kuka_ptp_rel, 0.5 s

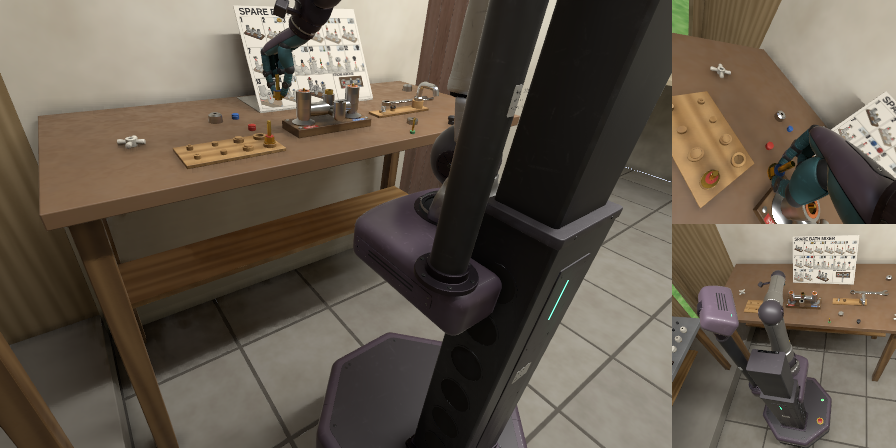R joints -13 3 -2 105 12 35 -19, 505 129 955, 0 0 -100, 92 39 0, 6, tips 15 31 124, 16 60 125, 7 45 63, -10 42 56, -22 42 51. Torso joints 511. Base. Camera -298 524 1151, 69 -50 -53, -56 -83 5

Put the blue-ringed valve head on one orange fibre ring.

PTP_REL {A1 8.46, A2 -1.63, A3 -7.82, A4 -3.78, A5 -0.46, A6 5.32, A7 0.54}
GRIP(0.0)
SET_ring({ring_x -0.9, ring_y 0.7, ring_z -0.8})
